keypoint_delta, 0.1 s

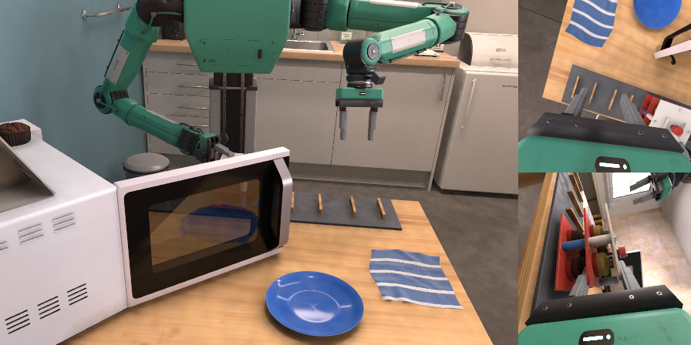R -67 533 1261, 66 3 -75, 2 -100 -2, 51. L 269 382 1121, 2 97 -26, -100 0 -9, 62. Base. Camera 634, 2 41 91, 100 -4 0

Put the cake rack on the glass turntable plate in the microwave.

R499477496497452494494532498 L500500501500500499500500499 B500500500
